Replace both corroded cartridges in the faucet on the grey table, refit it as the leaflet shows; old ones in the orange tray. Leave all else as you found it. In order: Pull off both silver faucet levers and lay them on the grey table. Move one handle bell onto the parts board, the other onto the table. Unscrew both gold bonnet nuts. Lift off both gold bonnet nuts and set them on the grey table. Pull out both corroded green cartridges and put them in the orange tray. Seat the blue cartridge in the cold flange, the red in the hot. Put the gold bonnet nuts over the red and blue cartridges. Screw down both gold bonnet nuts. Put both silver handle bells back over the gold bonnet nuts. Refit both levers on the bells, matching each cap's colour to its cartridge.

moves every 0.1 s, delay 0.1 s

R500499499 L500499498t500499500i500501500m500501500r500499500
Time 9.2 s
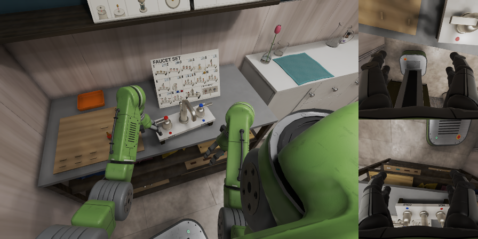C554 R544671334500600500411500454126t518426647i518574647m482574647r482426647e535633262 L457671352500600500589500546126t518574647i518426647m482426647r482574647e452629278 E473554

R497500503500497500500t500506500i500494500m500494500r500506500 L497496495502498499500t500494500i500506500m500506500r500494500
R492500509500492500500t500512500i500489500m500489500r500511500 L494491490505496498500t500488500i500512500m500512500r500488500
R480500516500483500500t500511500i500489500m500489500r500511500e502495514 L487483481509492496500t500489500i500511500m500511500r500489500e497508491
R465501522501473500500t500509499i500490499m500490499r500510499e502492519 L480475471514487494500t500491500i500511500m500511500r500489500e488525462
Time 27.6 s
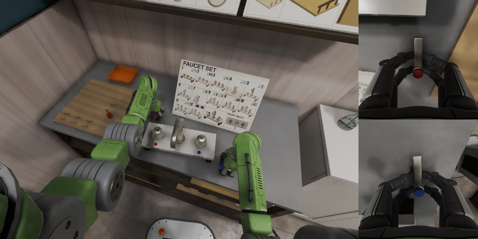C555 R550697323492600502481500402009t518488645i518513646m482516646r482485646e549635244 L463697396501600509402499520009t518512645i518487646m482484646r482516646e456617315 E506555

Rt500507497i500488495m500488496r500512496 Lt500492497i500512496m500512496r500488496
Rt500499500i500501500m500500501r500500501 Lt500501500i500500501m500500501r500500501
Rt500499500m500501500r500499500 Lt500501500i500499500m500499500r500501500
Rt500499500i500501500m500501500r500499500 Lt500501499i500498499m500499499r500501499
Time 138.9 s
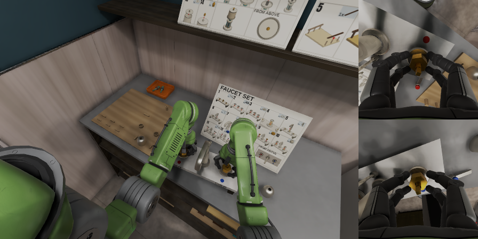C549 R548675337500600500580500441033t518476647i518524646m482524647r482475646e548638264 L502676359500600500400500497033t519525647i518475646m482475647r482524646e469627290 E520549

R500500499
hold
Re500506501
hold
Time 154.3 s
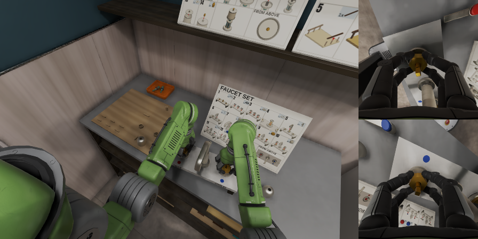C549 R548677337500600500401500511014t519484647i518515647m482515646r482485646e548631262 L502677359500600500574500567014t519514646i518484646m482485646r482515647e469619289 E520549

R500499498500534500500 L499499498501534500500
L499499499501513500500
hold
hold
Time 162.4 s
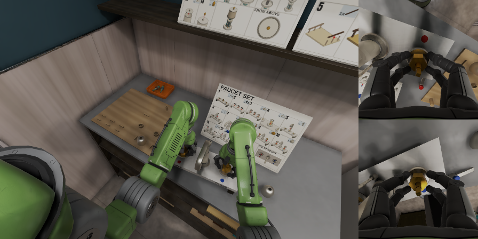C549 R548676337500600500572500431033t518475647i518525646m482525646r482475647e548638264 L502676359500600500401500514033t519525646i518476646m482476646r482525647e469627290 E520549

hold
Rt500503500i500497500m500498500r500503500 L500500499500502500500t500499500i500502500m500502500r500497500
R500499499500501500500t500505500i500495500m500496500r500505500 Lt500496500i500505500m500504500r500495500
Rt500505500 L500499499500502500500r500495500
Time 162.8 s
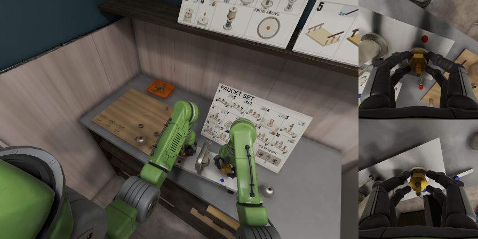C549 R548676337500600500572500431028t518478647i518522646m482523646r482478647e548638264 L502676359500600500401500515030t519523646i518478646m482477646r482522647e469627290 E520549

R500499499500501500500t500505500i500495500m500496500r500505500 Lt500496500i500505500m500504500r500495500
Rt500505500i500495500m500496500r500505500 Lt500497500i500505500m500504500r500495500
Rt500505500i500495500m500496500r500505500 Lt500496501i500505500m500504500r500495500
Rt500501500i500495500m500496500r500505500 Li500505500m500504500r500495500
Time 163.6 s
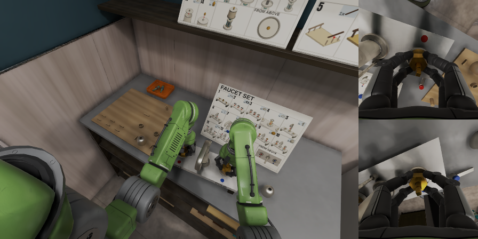C549 R548676337500600500571500430019t518483647i518517646m482516647r482483647e548638264 L502676359500600500401500516017t519515648i518482647m482483647r482517646e469627290 E520549

R500499499500518500500t500511496i500487496m500490496r500513495 L500500499500520500500t500491495i500518493m500516493r500483494
R500499499500533500500m500489495r500512495 L500499499500535500500t500492497i500514495m500512496r500487496
R500499499501545500500i500488496 L500499498500547500500
R500499498501550500500t500511496i500486495m500488495r500513495e500499499 L500499498500552500500i500514495m500512495r500486495e499489499
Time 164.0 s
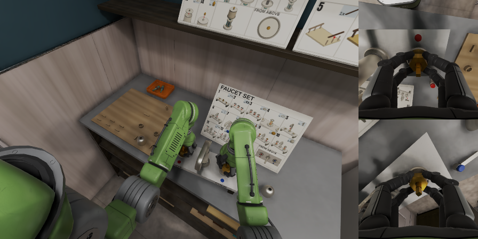C549 R548676337500600500533500406015t519484646i518515646m482516646r482485646e548637264 L502676359500600500420500560015t519515646i518484646m482485646r482515646e469625290 E520549

R500499498500550500500t500512496i500484494m500486495r500515494 L500499499500554500500t500491497i500516494m500514494r500484494
R500499499500550500500t500513495m500486494r500516493 L500499499500554500500t500490496i500518493m500515494r500482493
R500499498500551500500r500516494 L500499498500554500500m500516494
R500499498500551500500 L500499498500554500500
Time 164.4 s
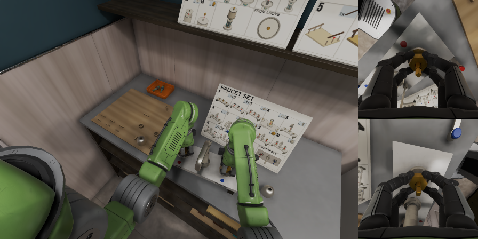C549 R548676337500600500469500405015t519485647i518515646m482515646r482486646e548636263 L502676359500600500477500597014t519515646i518485646m482485646r482515646e469622289 E520549

R500499498500551500500 L500499499500554500500t499490496i500517493r500483493
R500499498501551500500 L500499499500554500500
R500499498501551501500 L500499498500554500500
R500499498500551501500e501496500 L500499498500554500500
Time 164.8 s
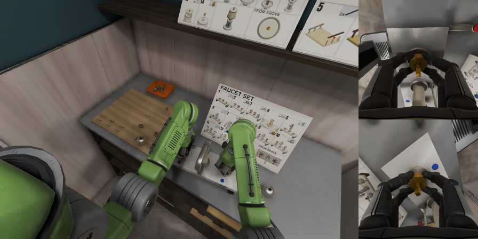C549 R548676337501600500412501452014t519485647i518515646m482515646r482485646e548633262 L502676359500600500555500584014t519515646i518485646m482485646r482515646e469619289 E520549

R500499498500547500500 L500499499500550500500
R500499498500530500500 L500499499500532500500
hold
L500499498501502499500
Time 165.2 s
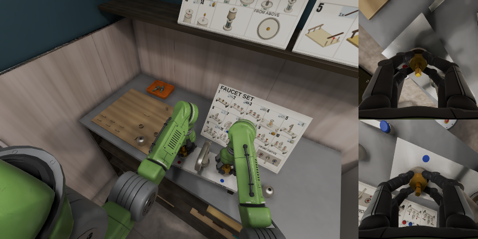C549 R548677337500600500400500505014t519485647i518515646m482515646r482486646e548632262 L502677359500600500592501540014t519515646i518485646m482485646r482515646e469617289 E520549

hold
L500499499500500500500
hold
hold
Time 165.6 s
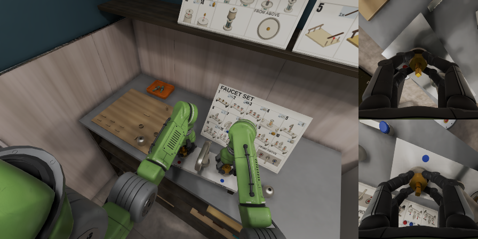C549 R548677337500600500400500506014t519485647i518515646m482515646r482486646e548632262 L502677359500600500592500540014t519515646i518485646m482485646r482515646e469617289 E520549

Rt499509496i500488495m500489496r500512495 Lt500492497i500513495m500512495r500487495
Rt500503499i500496499m500496499r500504499 L500499498500499500500t500497499i500505499m500504499r500496499
Rt500499500i500501500m500501500r500499500 Lt500501500i500499500m500499500r500501500
Rt500499500i500501500m500501500r500499500 L500499499500500500500t500501500i500499500m500499500r500501500
Rt500498500i500502500m500502500r500498500 Lt500502500i500498500m500498500r500502500
R500499498500497500500t500498500i500502500m500502500r500498500 L500499499500498500500t500502500i500498500m500498500r500502500
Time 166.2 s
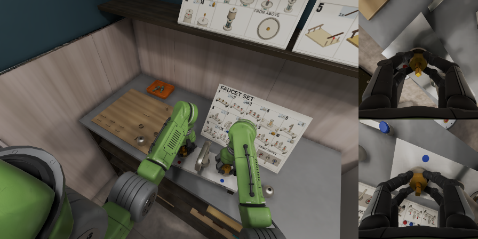C549 R548677337500600500400500506018t519483647i518517647m482517646r482484647e548632262 L502676359500600500592500540018t519516646i518483647m482483647r482517647e469617289 E520549

R500499499500490500500t500495500i500505500m500505500r500494500 L500499499500490500500t500506500i500494500m500495500r500506500
R500499499500480500500t500494500i500506500m500508500r500492500 L499500499501481500500t500506500i500494500m500494500r500507500
R500499499500466500500i500505500m500505500 L499500499501467500500t500505500m500495500r500505500
R500500499500454500500r500497500 L500499498500454500500
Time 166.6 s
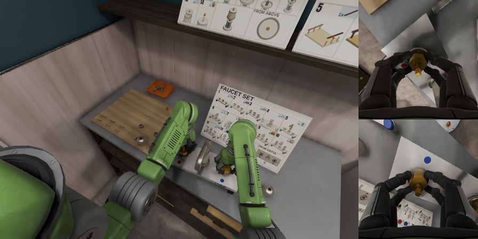C549 R548676337500600500401500484029t519477647i518522647m482524646r482477647e548633262 L502677359500600500582500558030t519523647i518477647m482478647r482523647e469618289 E520549

R500500499500448500500 L500499499500448500500
R500499499500447500500i500501500 L500500499500448500500
R500499500500448500500 L500499499500448500500e501503502
R500499499500448500500 L500499499500448500500
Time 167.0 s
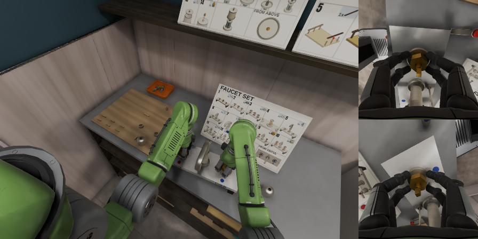C549 R548677337500600500432500427032t519476647i518524647m482525646r482475647e548634263 L502677359500600500529500596032t519524647i518476647m482476647r482524647e469621289 E520549

R500499499500447500500 L500499499500448500500
R500499499500447500500 L500499499500448500500
R499499499500448500500 L500500499500448500500
R500500499500451500500 L500499499500451500500
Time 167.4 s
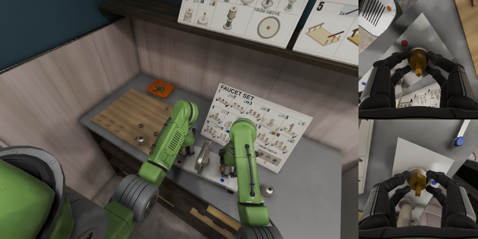C549 R548676337500600500513500401033t519476647i518525647m482525646r482475647e548636264 L502676359500600500445500584033t519524647i518476647m482476647r482524647e469624289 E520549

R500499499501469500500 L500499499500469500500
hold
R500499498500499500500
L500499499
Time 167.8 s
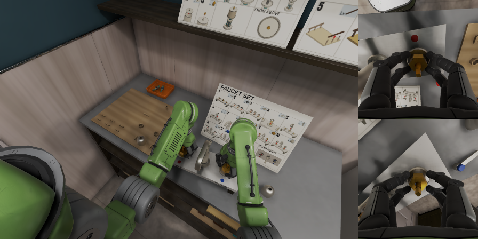C549 R548676337500600500548500412033t519476647i518525647m482525646r482475647e548637264 L502676359500600500419500558033t519524647i518476647m482476647r482524647e469625290 E520549

R500500499500500500500
hold
hold
R499499499500501500500t500503500i500497500m500498500r500503500 Lt500497500i500504500m500503500r500497500
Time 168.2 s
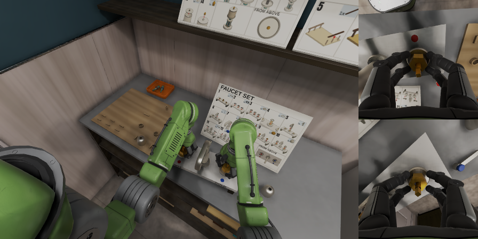C549 R548676337500600500548500413033t519476647i518525647m482525646r482475647e548637264 L502676359500600500419500558033t519524647i518476647m482476647r482524647e469625290 E520549

Rt500506500i500495500m500496500r500506500 L500499499500501500500t500495500i500506500m500505500r500495500
R500499499500501500500i500495500m500496500 L500499499500502500500i500506500m500505500r500495500
R500499499500501500500t500506500i500495500m500496501r500506500 Lt500495500i500506500m500505500r500495500
Rt500506500i500495500m500496501r500506500 Lt500495500i500506500m500505500r500495500
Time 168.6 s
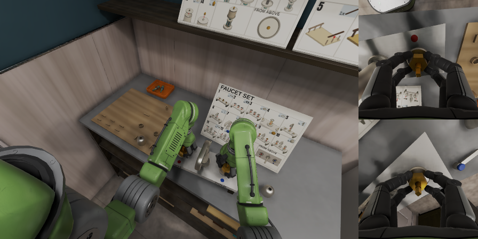C549 R548676337500600500547500412021t519482647i518519647m482521647r482481647e548637264 L502676359500600500420500560021t519519647i518482647m482481647r482519647e469625290 E520549

Rt500503500i500495500m500495500r500506500 Lt500495500i500506500m500505500r500495500
Rt500500499i500495500m500494500r500506500 Lt500498500i500501499m500505500r500498500
Ri500499499m500494499r500501499 Lt500497499i500507497m500505498r500495498
Rt500505498i500495498m500496498r500506498 Lt500492497i500515494m500512495r500487495
R500500499500501500500t500511497i500488496m500490496r500513495 L500500499500501500500t500488495i500520492m500517492r500482492
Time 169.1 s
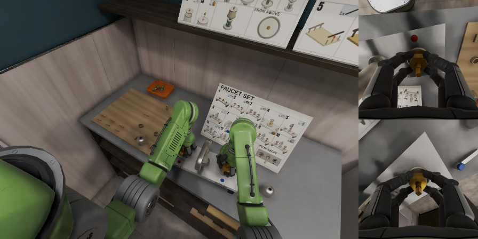C549 R548676337500600500547500412018t519483647i518517647m482516647r482484648e548637264 L502676359500600500420500560017t519516647i518484647m482484647r482517647e469625290 E520549

R500500499500508500500t500513496i500485494m500487494r500517493 L500499499500509500500t500491496i500515494m500513494r500485494
R500499499500518500500 L500499499500519500500i500515494
R500499498500532500500i500485494m500486494 L500499499501534500500m500512495
R500499498500544500500 L500499499501547500500
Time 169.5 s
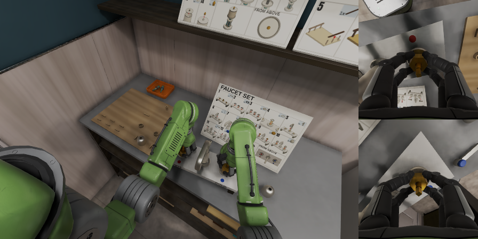C549 R548676337500600500535500406015t519485647i518516646m482515646r482486647e548637264 L502676359500600500429500570014t519515646i518485647m482485646r482516646e469624290 E520549

R500499499500550500500t499513495i500483493m500484493r500518492e500497499 L500499499500552500500t499491496i500516494m500513495r500485494
R500499499500551500500t499514494i500481492m500483493r500520491 L500499499500553500500t499489496i500518493m500515494r500483493
R500499498500551500500t499515494i500480492m500481492r500521491 L500499499500554500500t499488495i500520492m500517493r500481492
R500499498500550500500 L500499499500554500500t500487495i500521491m500518492r500480492
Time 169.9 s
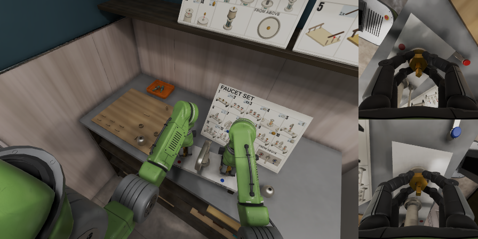C549 R548676337500600500458500409014t519485647i518515646m482515646r482486647e548634263 L502676359500600500504500600014t519515646i518485647m482485646r482516646e469621289 E520549

R500499498500550500500 L500499499500553500500
R500499498501550500500 L500499499500553500500
R500499498501550500500e500498500 L500499499500553499500e500489500
R500499498500549500500 L500499499500552499500
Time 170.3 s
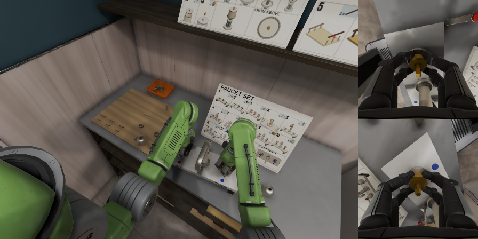C549 R548676337500600500412500453014t519485647i518515646m482515646r482486647e548632262 L502676359499600500567500574013t519514646i518485647m482485646r482515646e469618289 E520549

R500499498500542501500 L500499499500544500500
R499499498500534501500 L500499498500535500500
R499499498500530500500 L500499499500531500500
R499499498500527500500 L500499499500529500500
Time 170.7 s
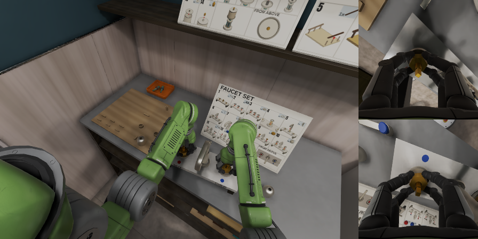C549 R548676337500600500401500513014t518485647i518515646m482516646r482487647e548631262 L502677359500600500598500518013t519514646i518485647m482486646r482516646e469615289 E520549

R499499498500517500500 L500499499501519500500
hold
Ri500482492m500479491r500517492 Lt498491496m500515494r500480491
hold
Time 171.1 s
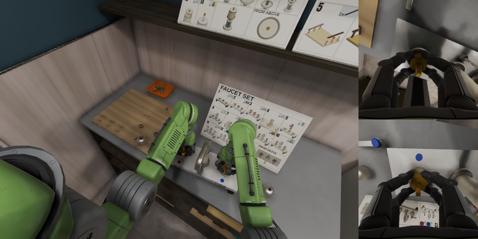C549 R548676337500600500407501538013t519484647i518514646m482517647r482488646e548630262 L502677359500600500600500490012t521512645i518484647m482489645r482515646e469614288 E520549

Rt500512495i500487495m500484494r500513494 Lt499493497i500517493m500510496r500486494
Rt500504498i500495498m500494498r500505498 Lt499498499i500506498m500503498r500495498
R499499498501501500500t500499500i500501500m500501500r500499500 L500498499500499500500t500501500i500499500m500499500r500501500
Rt499499500m500501500r500499500 Lt500501500i500499500m500499500r500501500
Rt500498500i500502500m500501500r500499500 Lt500502500i500499500m500498500r500502500
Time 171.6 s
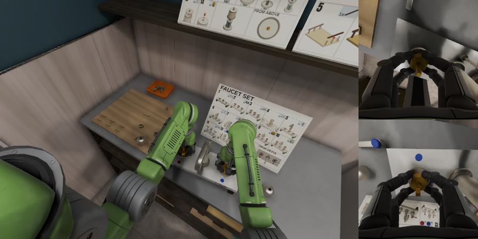C549 R548676337500600500408500538016t519483647i518515647m482519647r482486647e548630262 L502676359499600500600501490016t521514646i518482647m482487646r482516647e469614288 E520549

Rt500498500i500502500m500501500r500499500 Lt500502500i500499500m500498500r500502500
Rt500495500i500506500m500504500r500494500 Lt499506500i500496500m500494500r500505500
Rt500490499i500511500m500511499r500486499 Lt498512500i500490499m500486500r500512499
R500498500t500487499i500515500m500515499r500481499 L500498499t498516501i500485499m500482501r500518499
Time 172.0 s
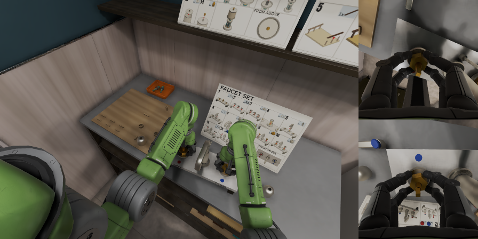C549 R548676337500600500408500538029t519477647i518521647m482524647r482479647e548630262 L502676359500600501600500491028t520521646i518477647m482480646r482522647e469614289 E520549

R500493500t500486500i500517500m500516500r500482500 L500491499t499517501i500485500m500482501r500517500
R501485499i500512500m500509500r500489500 L499481499500499499500i500490499r500510500
R505474496 L493467502500492500500i500495500e499497504
R510465494r500499500e502490502 L484457506500483500500e498496508
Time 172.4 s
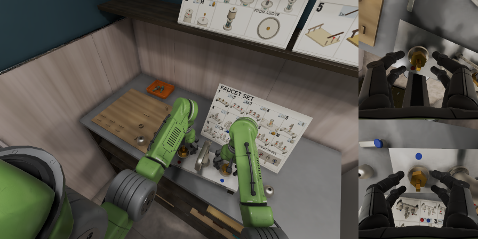C549 R548672337500600501408500538057t519463647i518536647m482537647r482463647e548629262 L501671359500600500600500493058t519537647i518463647m482464647r482538646e468613288 E520549

R523465491e503494504 L472458513500478500500e495493512
R536472487499501500500e506499503 L461466518499476500500e492490515
R544483484 L453477522499475500500
R547491482 L448487524499475501500
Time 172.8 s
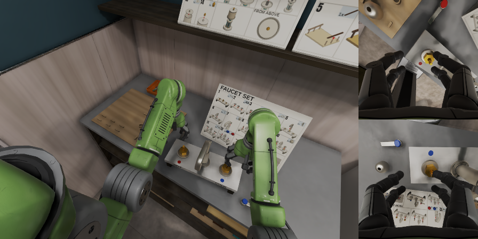C549 R562659333500600501408500539059t519463647i518538647m482538647r482462647e553625261 L486655367501600500596499529060t519538647i518462647m482463647r482538646e465610294 E520549

R548501481499501500500 L446498523500475501500
R547509481 L447505523501476501500
R545518482 L449515523500476501500
R541525484500501499500 L452524522500475500500
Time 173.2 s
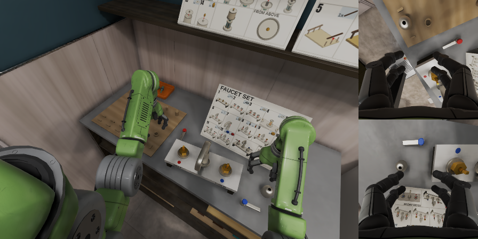C549 R580661326499600500408499540059t519463647i518538647m482538647r482462647e557626258 L466656376500600500582500558060t519538647i518462647m482463647r482538646e460610300 E520549

R534534487 L458534519501475501500
R526539489500501499500 L465541516501476501500
R517539492500501499500 L477545510501478501500
R508535495500501499500 L487544505501481501500
